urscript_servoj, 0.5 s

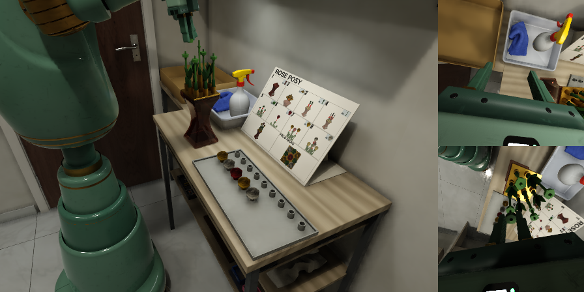R joints 109 15 -95 101 139 -115 0, 406 -42 1209, 8 -14 -99, 85 53 -1, 20. L joints 84 48 -75 94 101 -98 69, 566 262 1162, 38 -4 -93, -12 -99 0, 70. Torso joints 458. Base. Camera -7 -906 1393, 45 72 -53, 85 -52 1
servoj([1.9078, 0.2680, -1.6619, 1.7611, 2.4185, -2.0108, 0.0036]) # right
rq_move(208) # right
servoj([1.4631, 0.8296, -1.3019, 1.6440, 1.7590, -1.7147, 1.1964]) # left
rq_move(92) # left
set_torso([0.458])
set_base([0.000, 0.000, 0.0000])

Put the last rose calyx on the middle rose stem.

servoj([1.9137, 0.1778, -1.6313, 1.5246, 2.4459, -2.0783, -0.1390]) # right
rq_move(255) # right
set_base([0.000, 0.000, 0.0004])
